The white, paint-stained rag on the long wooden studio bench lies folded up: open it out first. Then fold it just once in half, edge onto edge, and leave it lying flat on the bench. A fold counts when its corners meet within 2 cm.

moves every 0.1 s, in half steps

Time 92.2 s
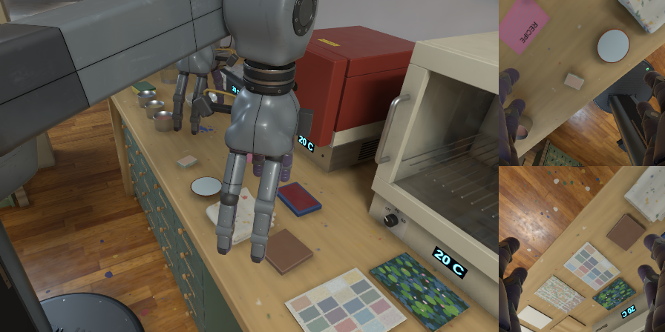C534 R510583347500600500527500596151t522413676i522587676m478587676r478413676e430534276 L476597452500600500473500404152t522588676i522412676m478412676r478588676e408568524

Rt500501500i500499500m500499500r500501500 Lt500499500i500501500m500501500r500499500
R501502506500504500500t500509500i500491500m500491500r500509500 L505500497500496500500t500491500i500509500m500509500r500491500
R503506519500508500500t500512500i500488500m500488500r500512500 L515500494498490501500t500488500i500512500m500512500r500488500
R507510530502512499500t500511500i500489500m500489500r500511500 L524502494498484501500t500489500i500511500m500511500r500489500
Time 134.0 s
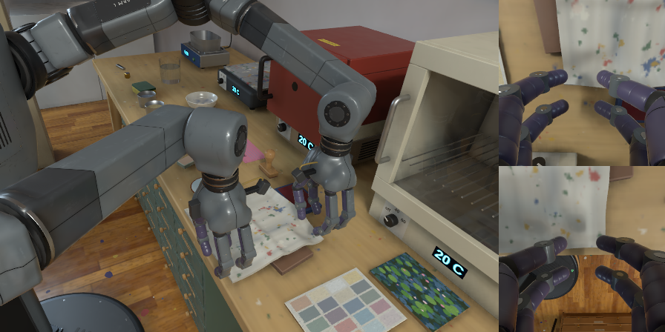C534 R496631365502600502550500413035t522473676i522528676m478527676r478473676e434556274 L547631394498600499450500587035t522527676i522473676m478473676r478527676e472530460

R508466485497500506500 L506468486503500494500e500500500
R508466485497500506500 L507464483503500494500e499498498
R507470487497500506500 L506472486503500494500e501500497
R505482493 L504484491
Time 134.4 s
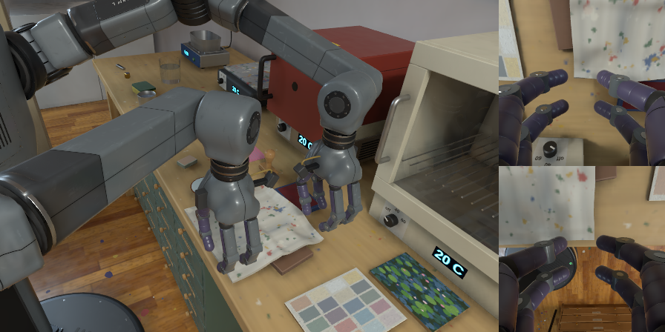C534 R498624362498600499549500413035t522473676i522528676m478527676r478473676e434553276 L548624391502600501450500587035t522527676i522473676m478473676r478527676e472530460

hold
hold
hold
R499502498
R499510498e501512502 L499510498e500512500
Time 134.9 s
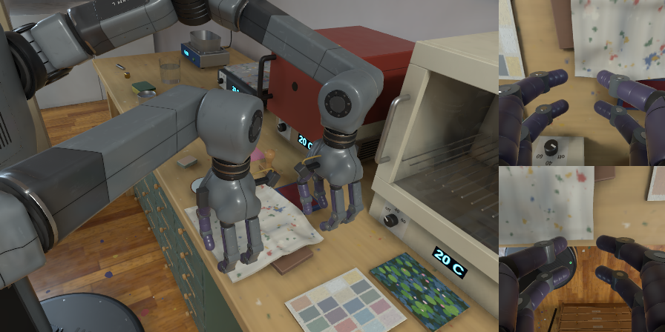C534 R498624362498600499550500413035t522473676i522528676m478527676r478473676e434552276 L548624391502600501450500587035t522527676i522473676m478473676r478527676e472530460

R500526500e501530502 L500526500e500528500
R500540500e501542502 L500540500e500540500
R500542500e501542502 L500542500e500542500
R500534500e501534502 L500534500e500536500
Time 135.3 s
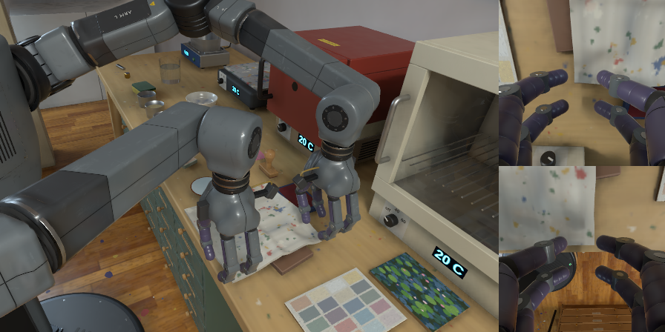C534 R498632362498600499550500413035t522473676i522528676m478527676r478473676e434560276 L548632391502600501450500587035t522527676i522473676m478473676r478527676e472537460

R500518500e501520502 L500518500e500520500
hold
L498498501
L498500501
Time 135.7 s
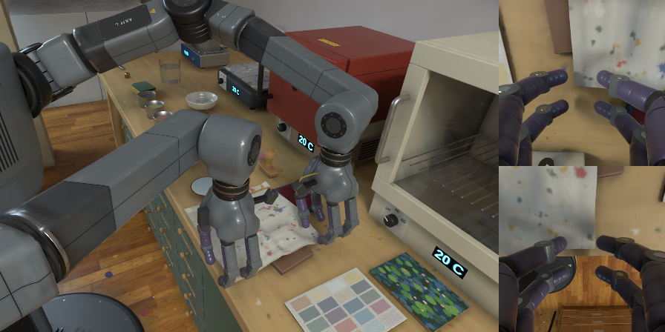C534 R498634362498600499550500413035t522473676i522528676m478527676r478473676e434563276 L548634391502600501450500587035t522527676i522473676m478473676r478527676e472540460

hold
hold
R502502499 L499502498504500498500
R505506497501498502500 L496504497506498495500e502504499
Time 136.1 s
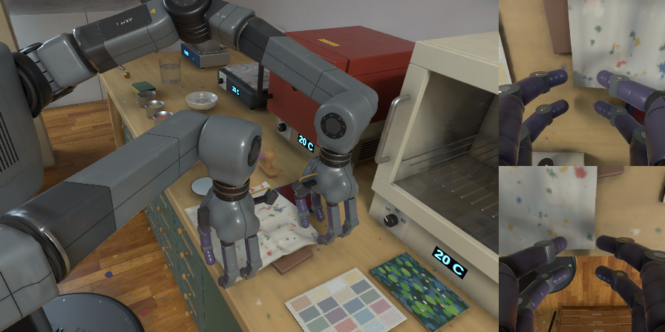C534 R498634362498600499550500413035t522473676i522528676m478527676r478473676e434563276 L548634391503600502450500587035t522527676i522473676m478473676r478527676e472540460

R509508495503496501500 L495506496507496492500
R509508495503496501500 L496506497507496492500e502504499
R505508497 L499506498
R500510500 L499510498
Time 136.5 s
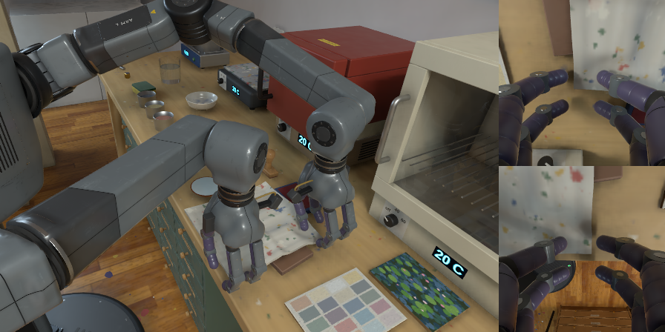C534 R500636361497600500552502414035t522473676i522528676m478527676r478473676e434564276 L548635390508599507448498586035t522527676i522473676m478473676r478527676e472541460

R500512500 L500512500502500499500
R500512500t500501500i500499500m500499500r500501500 L500512500t500498500i500501500m500501500r500499500
R498508501i500498500m500497500r500502500 L498508501t500498499i500503499m500503499r500497499
R497502504i500500501m500499500r500501500 L497502504t500499500i500501500m500500501r500500501
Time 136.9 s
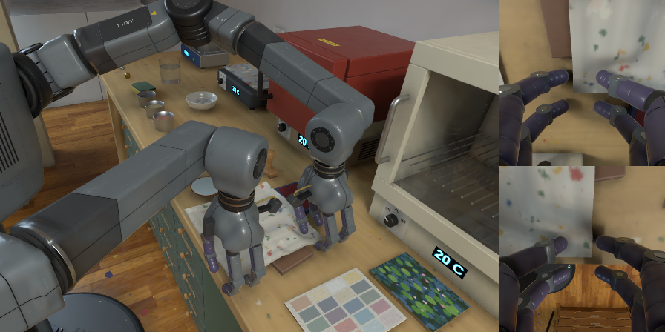C534 R500638361497600500552502414033t522474676i522527676m478526676r478474676e435565276 L548638390508599508448498586033t522526676i522474676m478474675r478526675e473541459

R497500506t500504500i500496500m500496500r500504500 L497500506t500496500i500504500m500504500r500496500
R497500506t500501500i500497500m500498500r500502500 L497502506t500500501i500501500m500501500r500499500
R497500506i500499500m500499500r500500501 L496502505t500496499i500507498m500507498r500493498
Rt500500501i500499500m500499500r500501500 L497500504t500492497i500512496m500512496r500488496
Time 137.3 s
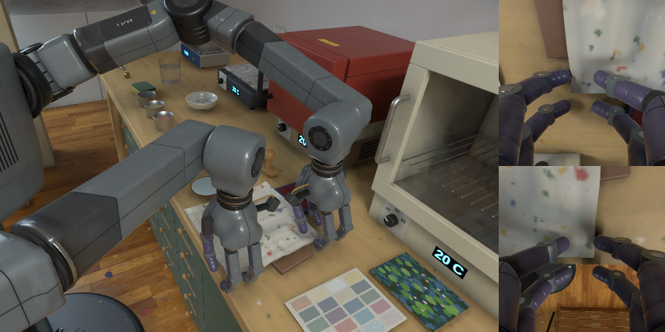C534 R499638363497600500551502414029t522476675i522524676m478524676r478476676e435565276 L547638391508599507448498586026t522522675i522477675m478477675r478523675e472541460

R497500504t500504499i500493498m500494498r500507498 L498500505t500490496i500515495m500515495r500485495
R496500505t500509497i500487496m500488496r500513496 L498500505t500492498m500511497
R497500506t500511496i500485495m500485495r500515495 L497500506t500495499i500507498m500507498r500493498
R498500505i500489496 Lt500496500i500505500m500504500r500496500
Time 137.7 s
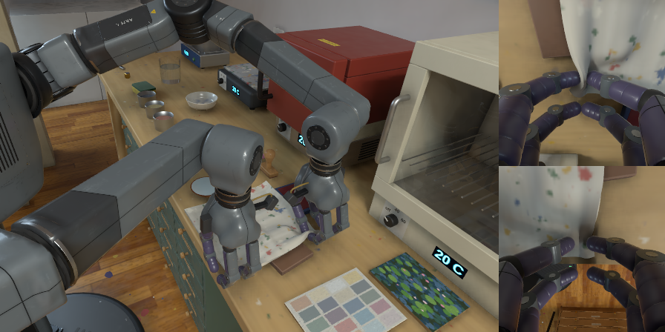C534 R498638364497600500552502414009t522485673i522513672m478513672r478487673e435565277 L547638393508599507448498586005t522513673i522490671m478491671r478509671e472540461

R497500504t500505499i500493498m500493498r500507498 L497500504i500506500m500504500r500496500
R496500505t500504500i500495499m500495499r500504499 L496500505t500495499i500507498m500504499r500495499
R496500505r500504499 L497500506t500494498m500505498r500494498
R498500505t500504499i500496499m500495499r500505499 L498500505t500493498i500508497m500506498
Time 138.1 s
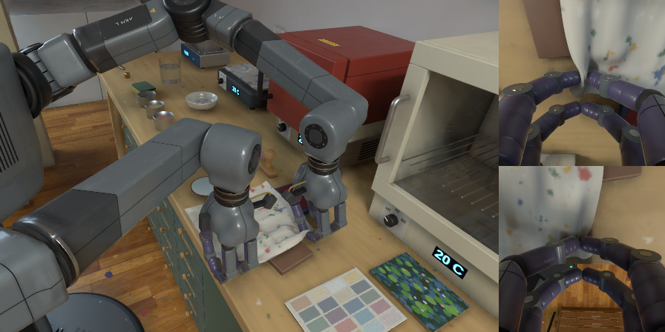C534 R498638365497600500552502414000t522489673i522508671m478508671r478492671e435565277 L546638393508599507448498586003t522513674i522491673m478492672r478508672e471540463

R499500503t500504499i500495499m500494499r500506499 L497500504
Rt500504499 Lr500494498
R499498498t500505499i500494498m500493498r500507498 L499498498t500493498i500509497m500507498
R497494495i500493498 L499496494r500493498e503506501
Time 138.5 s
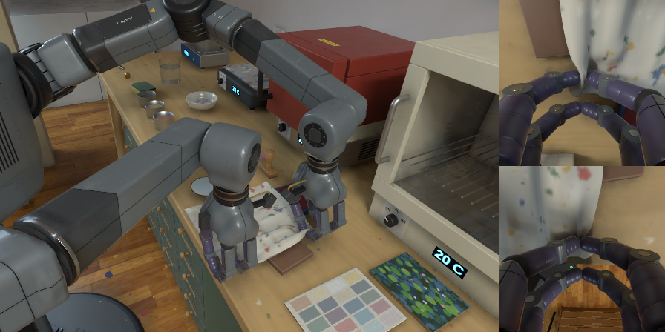C534 R498638365497600500552502414000t522490673i522507672m478507673r478492673e435565277 L546638394508599507448498586003t522512674i522490673m478492672r478507672e471540463

R496492488t500506498m500492497r500508497 L498494488
R499490485i500494498r500509497 L497492486t500492497i500510496m500507497r500492497
R499488485i500494498 L497486486m500508497
R497486490t500506498i500493497m500491496 L498484488i500511496
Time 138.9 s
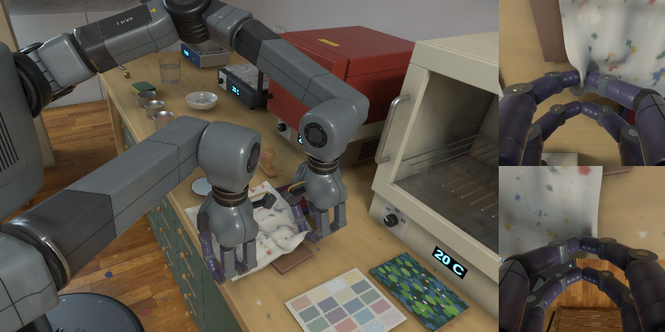C534 R497636363497600501552502414000t522491673i522506672m478507673r478493673e434564275 L545636392508599508448498586003t522512675i522490673m478492673r478507673e472540462

R495484498t500495503i500506504m500505503r500495503 L496482497t500492497r500492497
R491480509t500500503i500502504m500501503r500500503 L492480511
R486478521498500501500t500502502r500501502 L487478523497500499500t500491497
R483476532497500499500t500505500i500496500m500497501r500504500 L482478530m500509497r500491497
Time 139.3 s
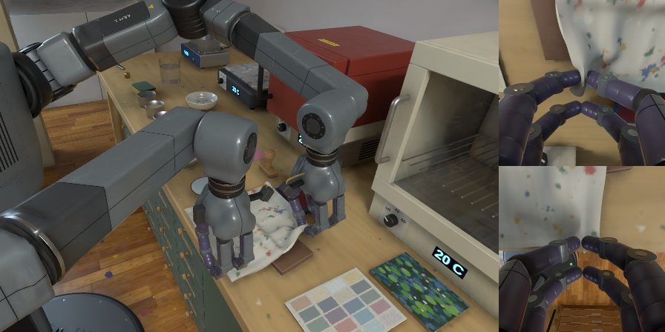C534 R495632364497600500552502414000t522490676i522509676m478510676r478491676e434563275 L544632393508599507448498586003t522512675i522490674m478492673r478507673e470538465

R483478532t500503499m500497499r500504499 L483478532497500499500t500491496
R490488519t500507497i500490496m500490496r500510496 L490488519t500491496i500512495
Rt500504498i500493497m500494497r500506497 Lt500490496m500510496r500490496
Rm500495498
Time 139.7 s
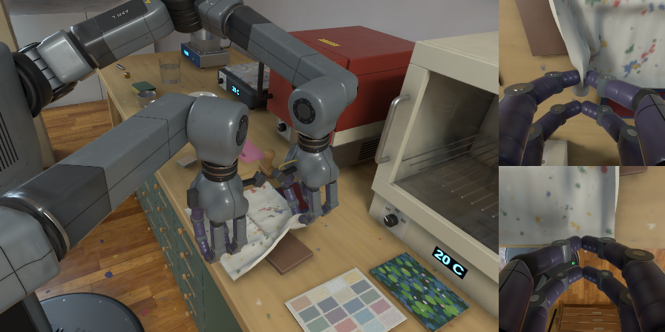C534 R493629368498600499552501414000t522492676i522507676m478508676r478493676e435562277 L541629397509599505448500586002t522512675i522490674m478492674r478507674e467536470

Rr500505498 Li500513495
L498498501
R498498501 L498498501
Ri500495498 L500500500
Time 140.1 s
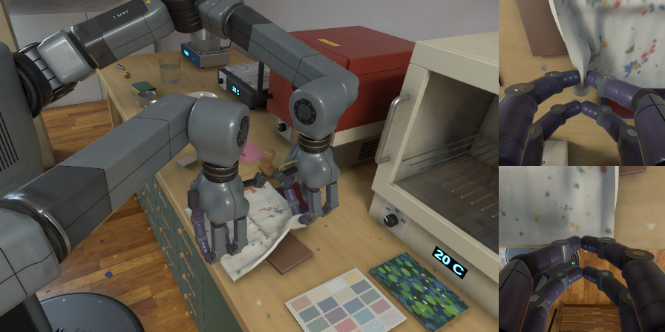C534 R493629368497600499552501414000t522492676i522507676m478508676r478493676e435562277 L541629397509599506448500586002t522512675i522490674m478492674r478507674e467536470

Rt500503498r500505498
Rm500496498
R500500500
Ri500496498
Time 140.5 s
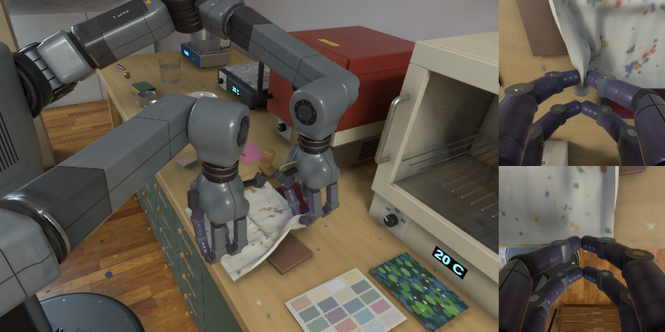C534 R493629368497600499552501414000t522492676i522507676m478508676r478493676e435562277 L541629397509599506448500586002t522512676i522490674m478492674r478507674e467536470

hold
R503502496t500499499i500500499m500500499r500500499
R510504493t500489500i500511500m500510500r500489500
R514506488t500480500i500521500m500520500r500479500
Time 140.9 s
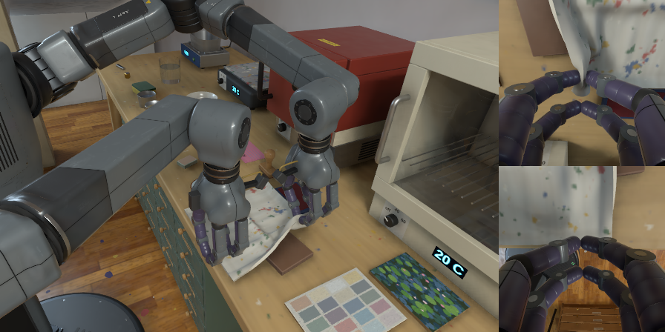C534 R494630367497600499551501414002t522488675i522510675m478511675r478490676e435562277 L541629397509599506448500586002t522512676i522490674m478492674r478507674e467536470

R515508485t500481501i500521501m500520501r500479501
R517508485501498502500r500486500
R517510485i500506500r500494500
R516510487t500499500m500501500
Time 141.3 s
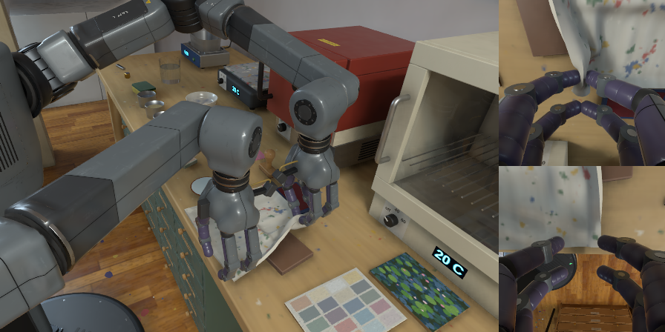C534 R498631364496600500552502415041t522470676i522530676m478530676r478470676e435563277 L541629397509599506448500586002t522512675i522490674m478492674r478507674e467536470

R514510488
R511506490t500501500i500499500r500501500
R509504491502500499500i500499500
R506506495
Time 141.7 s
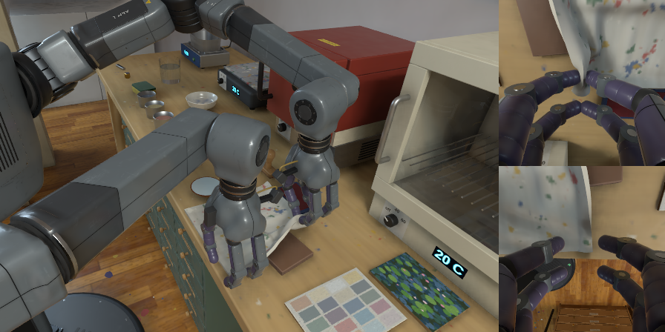C534 R500633362496600500552502415040t522470676i522530676m478530676r478470676e435564277 L541629397509599506448500586002t522512675i522490674m478492674r478507674e467536470

R501512497
R500516500
R500516500
R500514500
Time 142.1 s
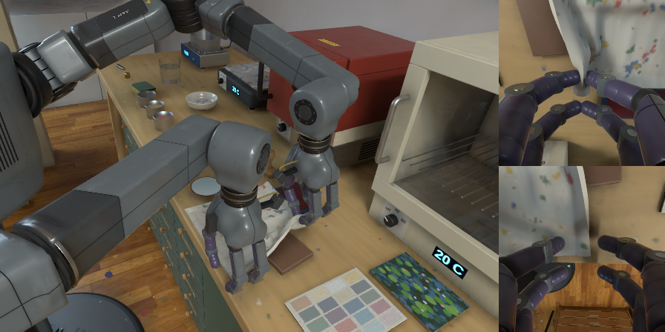C534 R501636361497600501552502415040t522470676i522529676m478530676r478471676e435566276 L541629397509599506448500586002t522512675i522490674m478492674r478507674e467536470

R498514501t500502500i500498500m500498500r500502500
R499510503t500504499i500495499m500495499r500505499
R497504504t500501500i500499500m500499500r500501500
R497500504t500502499i500497499m500497499r500503499
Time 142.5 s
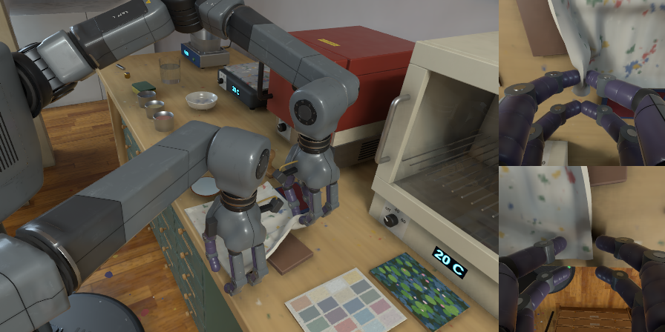C534 R501638362497600501552502415034t522473676i522527676m478527676r478474676e435567277 L541629397509599506448500586002t522512675i522490674m478492674r478507674e467536470

R496500505t500508498i500488497m500488497r500512497
R496500505t500504500i500496500m500495500r500504500
R498500505t500502501i500498501m500497501r500502501
R498500505t500502502i500500502m500500502r500500502
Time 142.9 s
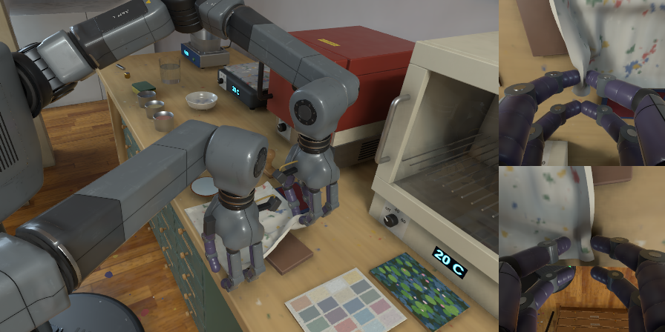C534 R500638363497600501552502415024t522478675i522521675m478521675r478479675e435567277 L541629397509599506448500586002t522512675i522490674m478492674r478507674e467536470

R496500505t500503500i500495499m500494499r500505499
R496500505t500512495i500482493m500482493r500518493
R497500504t500519492i500471487m500471487r500529487
R497500504t500518492i500475488m500475488r500525488
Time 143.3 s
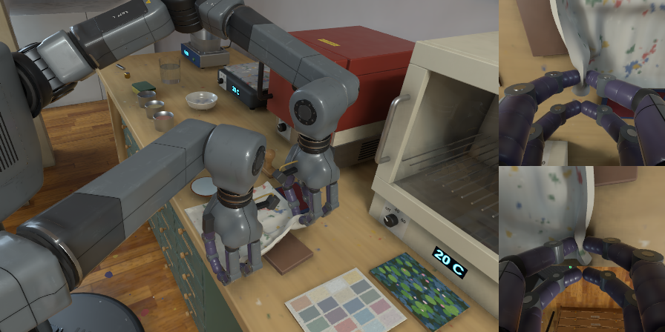C534 R499638364497600501552502415004t522486673i522510672m478509672r478491672e436567277 L541629397509599506448500586002t522512675i522490674m478492674r478507674e467536470

R497500506i500480491m500482492r500518492
R497500506t500514494
R496500505
R496500505t500515494i500480490m500481491r500519491e502492504
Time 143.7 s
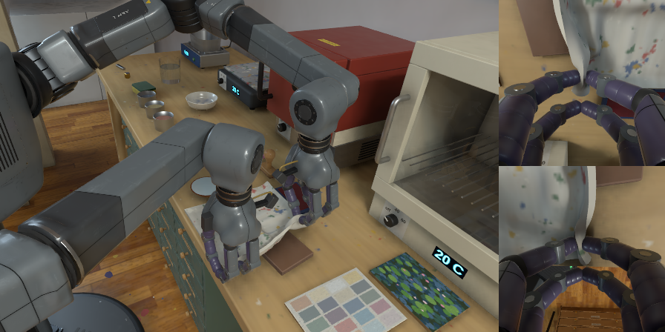C534 R499638365497600501552502415001t522488673i522508672m478507672r478493671e436567278 L541629397509599506448500586002t522512675i522490674m478492674r478507674e467536470

R498500505i500479490
R497500504t500515493m500480490
Rt500516493i500478489r500520490
R498496501
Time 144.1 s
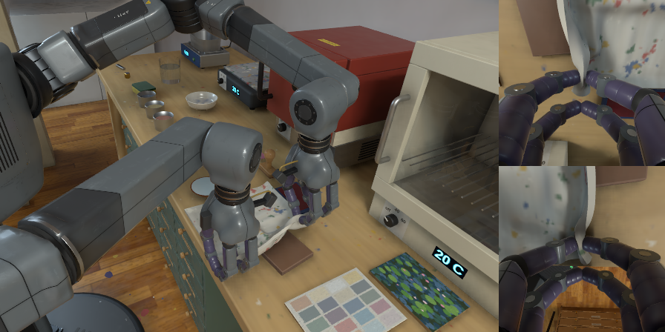C534 R498638366497600501552502415001t522488674i522508672m478507672r478493672e436566278 L541629397509599506448500586002t522512675i522490674m478492674r478507674e467537470

R496492502
R492486502497500499500i500477489m500479490
R488480504r500521490
R487474505t500517492m500479489
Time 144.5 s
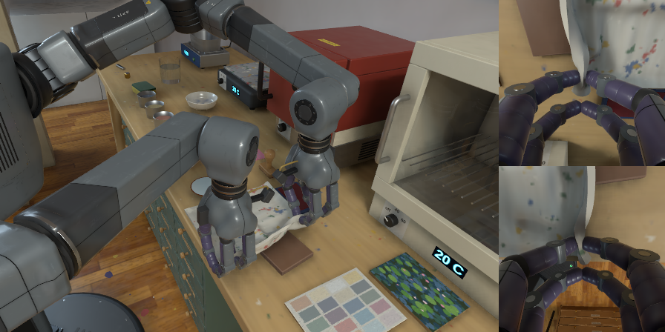C534 R497636366497600500552501415001t522488674i522508673m478506673r478493672e436565278 L541629397509599506448500586002t522512675i522490674m478492674r478507674e467537470

R487474505i500477488r500522489
R488476504497500499500
R490480503m500478489
R492486502
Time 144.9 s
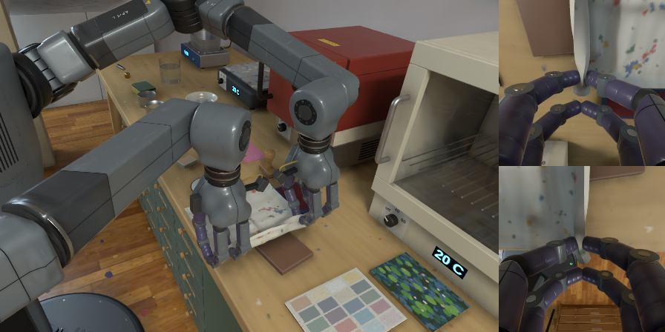C534 R494631367498600498552500415001t522488674i522508673m478507673r478493673e435562278 L541629397509599506448500586002t522512675i522490674m478492674r478507674e467537470

Rm500478488
hold
hold
R502500495 L502500495
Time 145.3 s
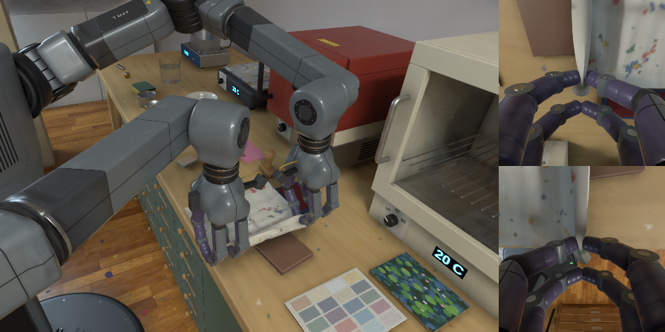C534 R494630367498600498552500415001t522488674i522508673m478507673r478493673e435562278 L541629397509599506448500586002t522512675i522490674m478492674r478507674e467537470

R502502490 L502502487
R503502485 L502502483
R504502482 L503502480
R504502482 L505504479
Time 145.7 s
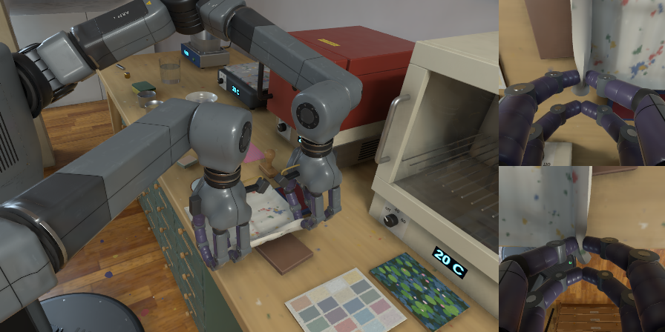C534 R494630364498600498552500415001t522488674i522508673m478507673r478493673e434563276 L542629393509599506448500586002t522512675i522490674m478492674r478507674e468537467

R504504482 L505504479
R504504482 L504504482
R502502483 L504502482
R502500487 L503502485
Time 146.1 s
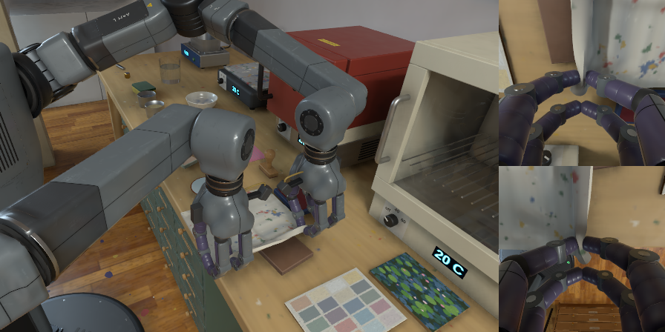C534 R495631360498600498552500415001t522488674i522508673m478507673r478493673e433563274 L543630389509599506448499586002t522512675i522490674m478492674r478507674e470537463

R502500490 L502500490
L500500496
hold
L500500500
hold
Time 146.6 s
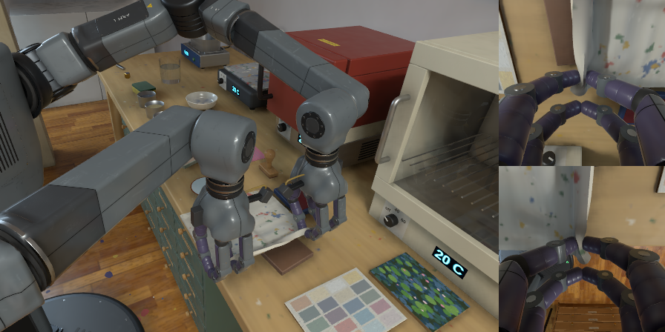C534 R496631359498600498552500415001t522488674i522508673m478507673r478493673e432563273 L544631388509599506448500586002t522512675i522490674m478492674r478507674e470537461

hold
R504492503 L503492501
R509484504 L506484503
R508478507e505484509 L508478507
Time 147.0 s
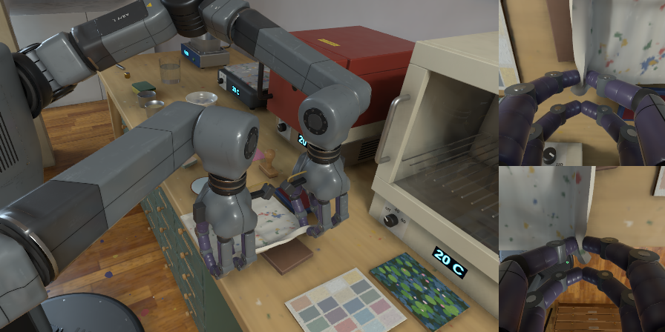C534 R497629360498600498552500415001t522488674i522508673m478507673r478493673e433563274 L544629388509599506448500586002t522512675i522490674m478492674r478507674e470537461

R506476511 L508476511
R499476521 L501474520
R492478529 L491476530
R482478539 L482478539e483494541
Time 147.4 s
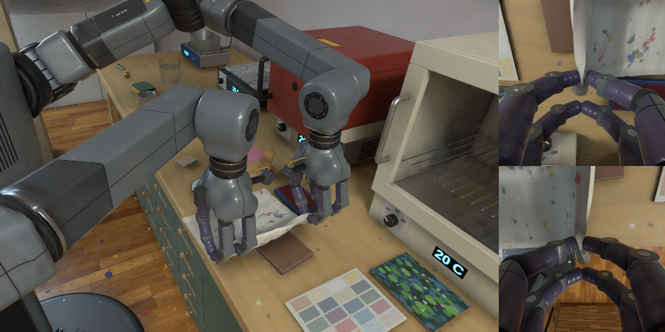C534 R496624365498600498552500415001t522488674i522508673m478507673r478493673e435560277 L544623393509599506448500586002t522512675i522490674m478492674r478507674e468535465

R476478544 L477480546e479496547
R475482542 L475482542e478496545
R477486534 L477486534
R487492518 L487494518
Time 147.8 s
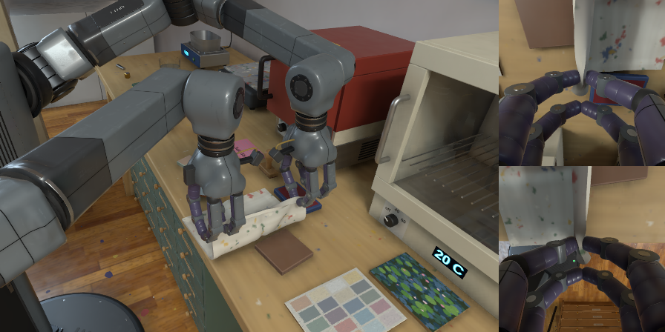C534 R491621373498600498552499415001t522488674i522508673m478507673r478493673e437558281 L539620401509599505448500586002t522512675i522490675m478492674r478507674e463534475

hold
hold
hold
hold
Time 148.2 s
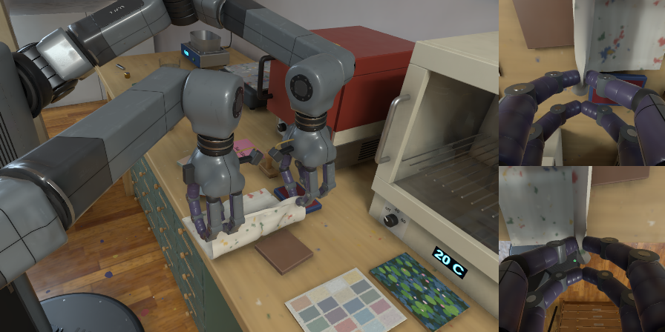C534 R491620373498600498552500415001t522488674i522508673m478507673r478493673e437558281 L539620402509599506448500586002t522511675i522490675m478492674r478507674e463534475

L498498501
hold
hold
hold
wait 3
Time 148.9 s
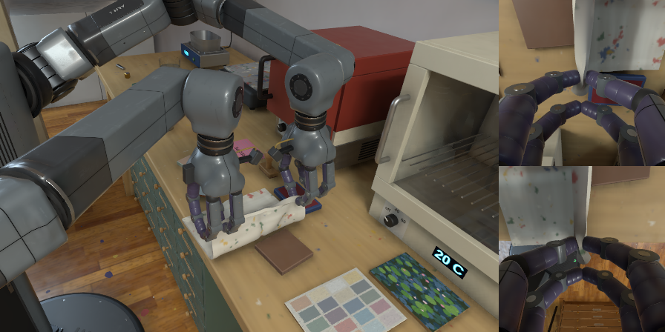C534 R491620373498600498552500415001t522488674i522508673m478507673r478493673e437558281 L539620402509599506448500586002t522511675i522490675m478492674r478507674e463534475

hold
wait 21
R489504517 L487504518
R476510535500498500500 L474510536500498500500
R466516547 L466514552
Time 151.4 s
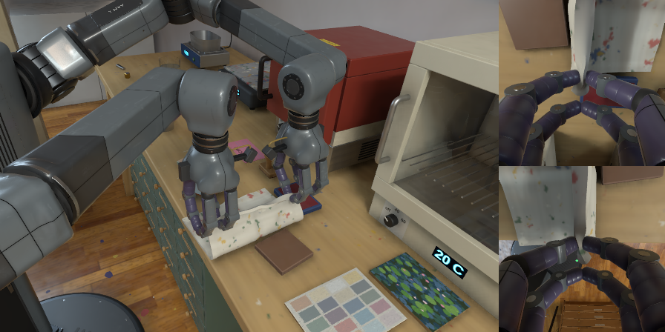C534 R487622378498600498553500415001t522488674i522508673m478507673r478493673e438558283 L535621407509599506448500585002t522511675i522490675m478492674r478507674e461534479

R464518552500498500500 L462516558500496500500
R465520550 L463522555
R469522543502498499500e512500523 L466524547e473522548
R472528537 L471526540
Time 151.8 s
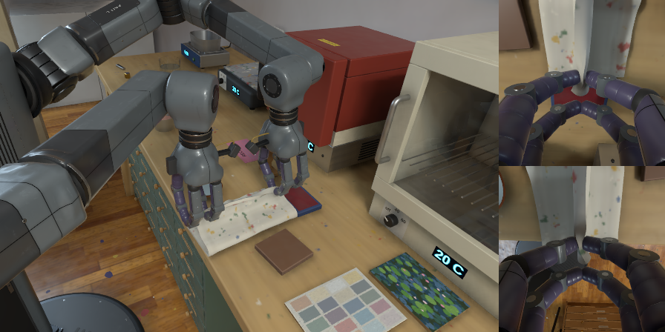C534 R480627388498600498554500416001t522488674i522508673m478507673r478493673e441559288 L527626418509599506446500584002t522511675i522490675m478492674r478507674e454537491

R478530532 L476528535501498502500
R483528524 L483528527
R487524518 L488524520
R492514511500498500500 L491514509
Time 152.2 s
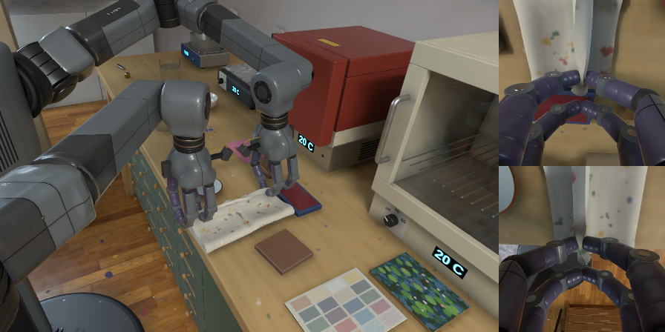C534 R477633393498600499554500416001t522488674i522508673m478507673r478493673e442561291 L524632424508599506446500584002t522511675i522490675m478492674r478507674e450540497

L496504502
L500500500
R499500498
hold
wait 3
